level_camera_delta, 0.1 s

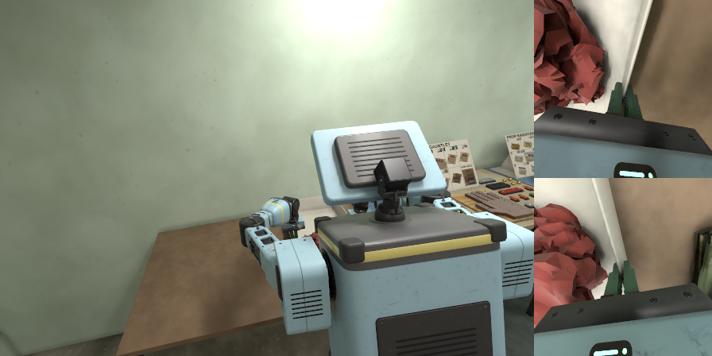R 388 814 1093, -6 100 -1, 99 6 10, 6. L 64 814 1061, 6 100 1, -99 6 -10, 6. Base. Camera 906, -4 40 92, 100 9 0

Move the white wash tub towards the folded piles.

R499498499501500503495 L501498499500500497494 B500495502
